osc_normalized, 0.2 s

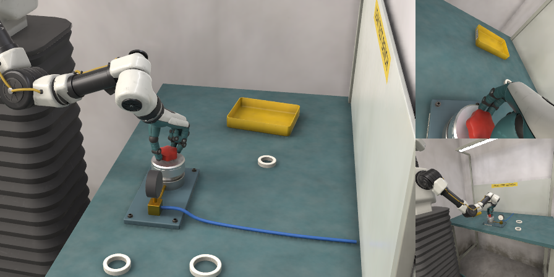R 541 -270 953, 0 1 -100, 50 87 1, 41, tips 14 19 124, 25 75 125, 6 75 125, -10 43 56, -22 42 51. Base. Camera 925 -1488 1679, -20 86 -48, 97 23 0

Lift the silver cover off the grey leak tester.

[-0.001, -0.003, 0.002, 0.000, 0.000, 0.000, 0.46, 0.000, 0.000, 0.000, 0.000, 0.000, 0.000, 0.000, 0.000, 0.000, 0.000, 0.000, 0.000, 0.000, 0.000, 0.000, 0.000, 0.000, 0.000]
